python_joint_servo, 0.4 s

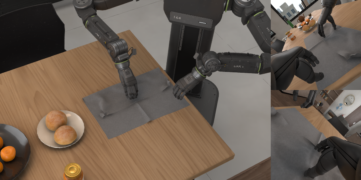R joints 57 65 -71 119 66 -48 11, 473 -182 24, 3 3 -100, 72 70 4, 64, tips 13 1 105, 17 77 107, 3 78 106, -11 79 102, -23 75 92. L joints 71 44 -82 121 60 -55 36, 449 30 58, -7 -12 -99, -70 72 -3, 25, tips 13 -20 104, 18 -58 105, 3 -58 105, -11 -58 102, -23 -60 92. Torso joints 589. Camera 1754 118 1490, -65 -14 -74, -26 97 4
right.servo_j([0.990, 1.130, -1.233, 2.077, 1.149, -0.840, 0.188])
right.gripper.move(0.064)
right.move_thumb(0.013, 0.001, 0.105)
right.move_index(0.017, 0.077, 0.107)
right.move_middle(0.003, 0.078, 0.106)
right.move_ring(-0.011, 0.079, 0.102)
right.move_little(-0.023, 0.075, 0.092)
left.servo_j([1.246, 0.773, -1.438, 2.104, 1.056, -0.958, 0.634])
left.gripper.move(0.025)
left.move_thumb(0.013, -0.020, 0.104)
left.move_index(0.018, -0.058, 0.105)
left.move_middle(0.003, -0.058, 0.105)
left.move_ring(-0.011, -0.058, 0.102)
left.move_little(-0.023, -0.060, 0.092)
torso.move(0.589)

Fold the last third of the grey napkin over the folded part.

right.servo_j([1.078, 1.040, -1.208, 2.009, 1.024, -0.989, 0.485])
right.gripper.move(0.033)
right.move_thumb(0.013, 0.018, 0.105)
right.move_index(0.017, 0.063, 0.105)
right.move_middle(0.004, 0.060, 0.105)
right.move_ring(-0.011, 0.061, 0.102)
right.move_little(-0.023, 0.064, 0.092)
left.servo_j([1.255, 0.779, -1.448, 2.090, 1.064, -0.960, 0.585])
left.gripper.move(0.026)
